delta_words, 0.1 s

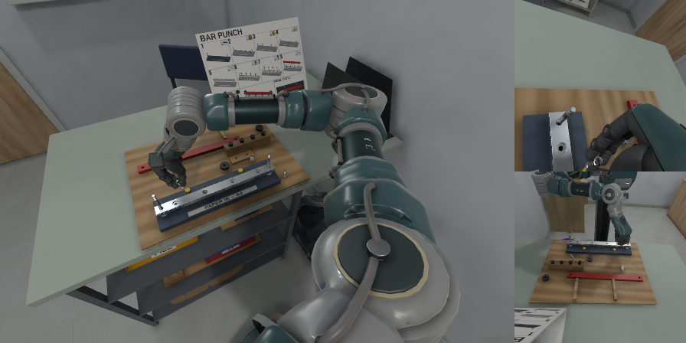R -202 456 356, 16 99 -4, -96 17 24, 4, tips 15 37 124, 24 54 126, 6 57 125, -10 41 59, -22 41 54. Base. Camera 1348, 0 76 65, 100 0 0

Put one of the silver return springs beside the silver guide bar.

R left 13 down 7 near 28 tipnear 1 cw 6 tipright 4 close 3t501507499i499496499m500497499r500500501l500500500 B500500500
